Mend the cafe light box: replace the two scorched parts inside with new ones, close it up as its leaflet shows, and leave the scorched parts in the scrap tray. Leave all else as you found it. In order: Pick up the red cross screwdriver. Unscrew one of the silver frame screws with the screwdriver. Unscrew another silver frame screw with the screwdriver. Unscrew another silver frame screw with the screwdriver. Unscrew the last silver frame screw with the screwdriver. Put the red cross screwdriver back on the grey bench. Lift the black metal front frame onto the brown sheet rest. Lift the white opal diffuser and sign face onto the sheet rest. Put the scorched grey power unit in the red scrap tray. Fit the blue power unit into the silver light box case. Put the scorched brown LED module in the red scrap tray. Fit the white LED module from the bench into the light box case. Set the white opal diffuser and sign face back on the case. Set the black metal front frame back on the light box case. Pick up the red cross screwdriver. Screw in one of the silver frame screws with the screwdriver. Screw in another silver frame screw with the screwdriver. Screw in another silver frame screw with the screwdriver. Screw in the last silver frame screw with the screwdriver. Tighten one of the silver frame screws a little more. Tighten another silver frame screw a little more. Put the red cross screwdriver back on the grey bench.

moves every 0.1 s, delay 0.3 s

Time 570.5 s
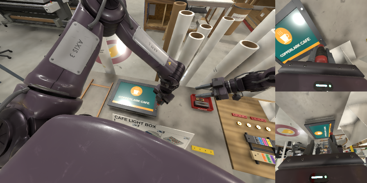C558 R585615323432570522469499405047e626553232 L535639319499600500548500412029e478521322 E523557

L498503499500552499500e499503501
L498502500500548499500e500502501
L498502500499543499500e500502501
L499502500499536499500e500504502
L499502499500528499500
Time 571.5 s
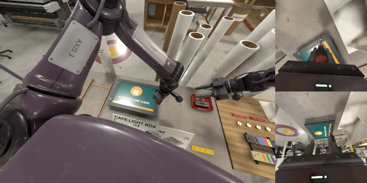C558 R585615323432570522469499405047e626553232 L535639319499600500420500440029e477520322 E523557

hold
L498500498
L499498498
L499495499
L499493499500499499500
L498495499500495499500
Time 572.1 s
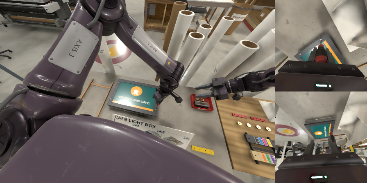C558 R585615323432570522469499405047e626553231 L535639318499600500419500442029e477520321 E523557

L498498499500491500500
L498499499500484500500
L499499499500476500500
L499500498500468500500
L499500499500462500500
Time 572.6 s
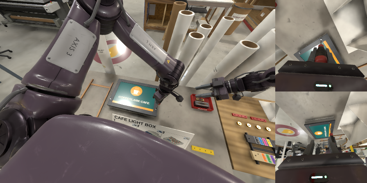C558 R585615323432570522469499405047e626553231 L535637318500600500425500434029e475520322 E523557

L499499499500456500500
L499499499501451500500
L499500499501449500500
L499500500500448500500
L499499500500448499500
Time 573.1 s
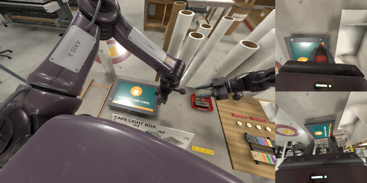C558 R585615323432570522469499405047e626553231 L535637318500600500487500401029e472527326 E523557

L499499500500449499500e497513504
L498499500500449500500
L499499499500449500500
L498499499500449500500
L498499500500449500500e500510502
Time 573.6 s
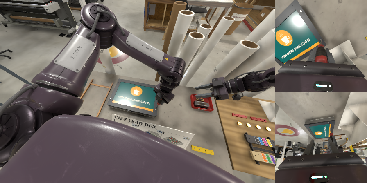C558 R585615322432570522469499405047e626553231 L535638318500600500575500434029e469535329 E523557

L498499500500448500500e503501500
L499499500500448500500
L499500499500449500500e502501499
L498499499500449500500e502499499
L498498499500449500500e502497499
